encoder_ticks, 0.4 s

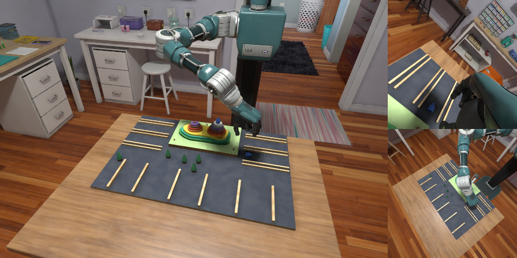R joints 88 33 -96 84 117 -55 -54, 558 9 122, 5 1 -100, -7 100 1, 29, tips 15 15 124, 15 75 125, 6 43 75, -10 41 66, -21 39 59. Torso joints 618. Camera 1282 -30 667, -78 -17 -60, -21 98 0
3053,2420,955,3009,3377,1418,1439,29,15,15,124,15,75,125,6,43,75,-10,41,66,-21,39,59,618

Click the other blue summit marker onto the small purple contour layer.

3090,2452,884,3122,3213,1569,1684,14,15,25,124,15,66,125,6,43,75,-10,41,65,-21,39,59,618
